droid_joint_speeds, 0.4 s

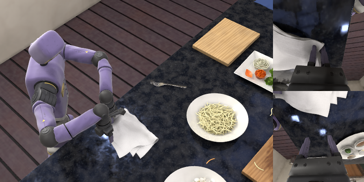R joints 138 75 -123 108 -77 97 -15, 311 -302 153, -1 0 -100, 71 -71 0, 50. L joints 88 -6 -98 81 85 -80 -66, 309 -111 14, 0 -2 -100, -44 90 -2, 12. Torso joints 395. Camera 503 -1168 1440, -3 66 -75, 100 -3 -6

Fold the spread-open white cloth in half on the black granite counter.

[0.00, 0.00, 0.00, 0.00, 0.00, 0.00, 0.00, 0.27, -0.01, -0.06, 0.01, -0.10, 0.00, 0.00, -0.04, 0.89, 0.000]
